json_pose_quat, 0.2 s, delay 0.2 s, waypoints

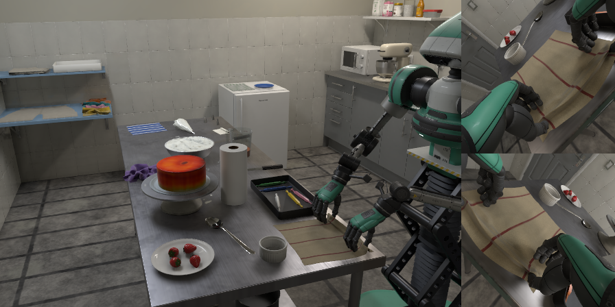R 469 -33 858, 0 0 -100, 96 27 0, 30, tips 15 24 124, 21 69 125, 4 69 125, -13 70 122, -28 71 109. L 466 152 858, 0 0 -100, -97 25 0, 30, tips 15 -24 124, 21 -69 125, 4 -69 125, -13 -70 122, -27 -72 109. Base. Camera 1200 1125 1594, -28 -90 -34, -95 30 -1
{"right": {"position": [0.469, -0.033, 0.858], "rotation": [0.001, -0.605, -0.796, -0.001], "gripper": 0.030, "thumb": [0.015, 0.024, 0.124], "index": [0.021, 0.069, 0.125], "middle": [0.004, 0.069, 0.125], "ring": [-0.013, 0.070, 0.122], "little": [-0.028, 0.071, 0.109]}, "left": {"position": [0.466, 0.152, 0.858], "rotation": [0.001, 0.613, -0.790, 0.001], "gripper": 0.030, "thumb": [0.015, -0.024, 0.124], "index": [0.021, -0.069, 0.125], "middle": [0.004, -0.069, 0.125], "ring": [-0.013, -0.070, 0.122], "little": [-0.027, -0.072, 0.109]}, "base": [0.000, 0.000, 0.000]}

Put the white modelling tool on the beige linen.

{"right": {"position": [0.469, -0.034, 0.878], "index": [0.021, 0.070, 0.125], "ring": [-0.012, 0.070, 0.121]}, "left": {"position": [0.466, 0.153, 0.877], "rotation": [0.000, 0.610, -0.792, 0.002], "middle": [0.004, -0.070, 0.125], "little": [-0.028, -0.071, 0.109]}}
